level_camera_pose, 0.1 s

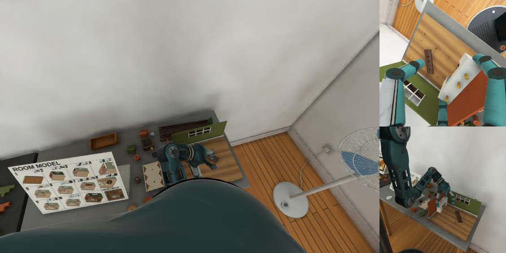R 51 716 280, 27 96 11, -89 29 -35, 118, tips 0 -52 156, 65 38 153, -65 37 153. Base. Camera 921, 0 83 55, 100 0 0
R513679320527596511411529465118t500500500i500500500m500500500 B500500500

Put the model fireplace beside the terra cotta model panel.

R506687324526596509409528470103t500501500i466480501m534480501
